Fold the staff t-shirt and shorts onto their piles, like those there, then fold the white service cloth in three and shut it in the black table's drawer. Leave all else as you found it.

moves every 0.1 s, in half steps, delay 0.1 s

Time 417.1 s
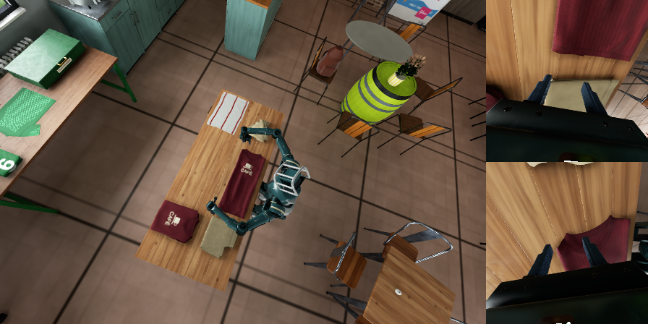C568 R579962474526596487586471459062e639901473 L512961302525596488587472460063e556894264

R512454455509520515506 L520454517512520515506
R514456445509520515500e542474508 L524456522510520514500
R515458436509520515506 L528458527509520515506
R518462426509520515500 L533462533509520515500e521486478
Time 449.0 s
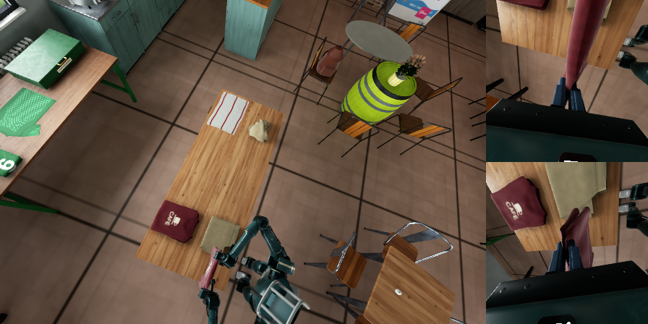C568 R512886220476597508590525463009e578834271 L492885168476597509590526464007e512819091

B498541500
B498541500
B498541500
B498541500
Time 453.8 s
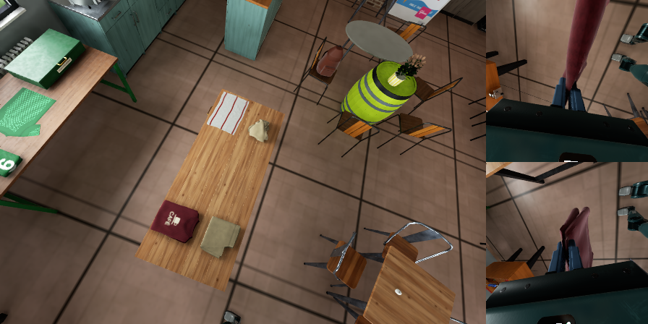C568 R463886077476597508590525464009e528834128 L443885026476597509590526464007e462819000

B500506500
B500505500
B500504500
hold
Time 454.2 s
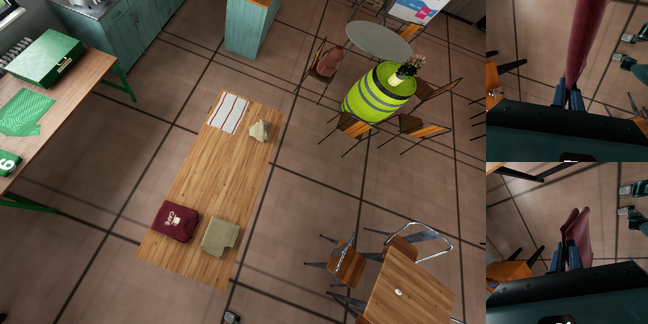C568 R462886075476597508590525464009e527834125 L442885023476597509590526464007e461819000

B499502500
hold
hold
hold
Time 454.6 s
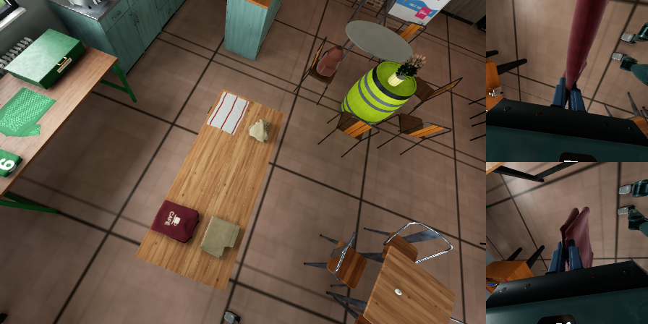C568 R462886074476597508590525464009e527834124 L442885023476597509590526464007e461819000

hold
hold
hold
hold
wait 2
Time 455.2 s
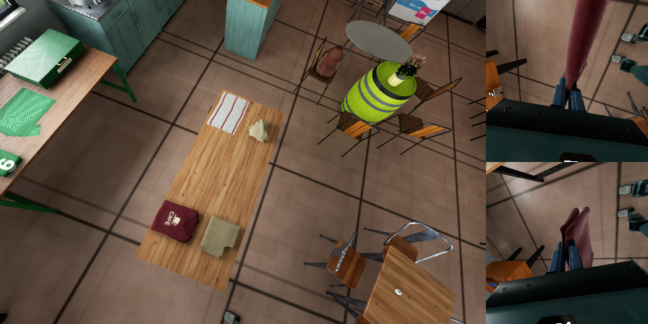C568 R462886074476597508590525464009e527834124 L442885023476597509590526464007e461819000

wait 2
B501500500
B504500500
B508500500
B514499499
B519499499
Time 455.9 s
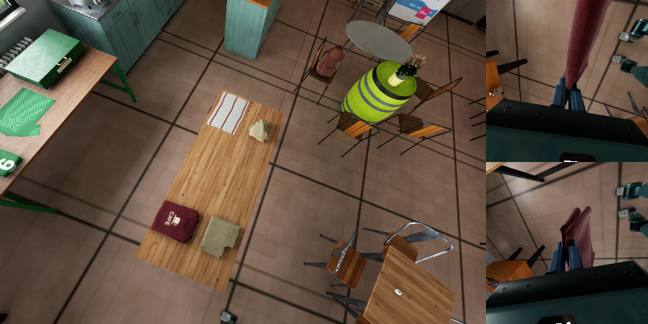C568 R460886075476597508590525464009e525834125 L440885023476597509590526464007e460819000

B524499499
B528499499
B532499499
B536499499
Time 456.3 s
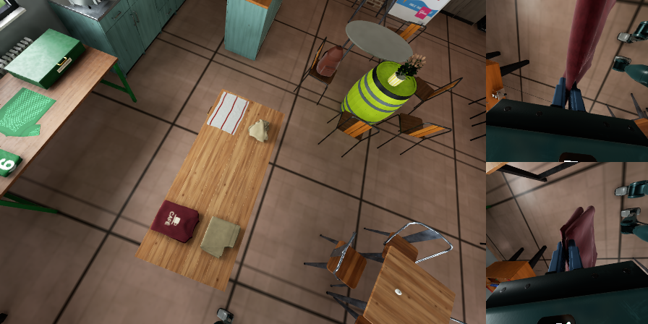C568 R450886080476597508590525463009e516834129 L430885028476597509590526464007e450819000

B541498499
B545498499
B549498499
B553498498
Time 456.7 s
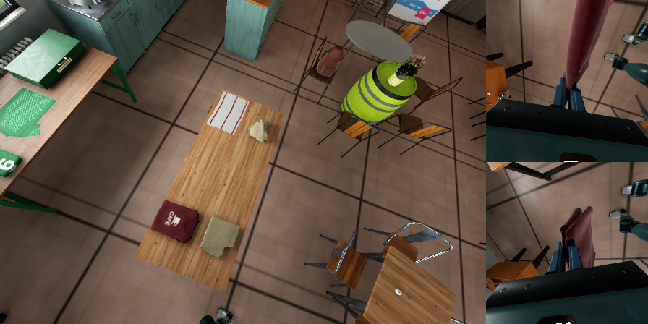C568 R433886088476597508589525463009e501834136 L413885036476597509590526464007e434819000

B556498498
B559498498
B562497498
B564497498
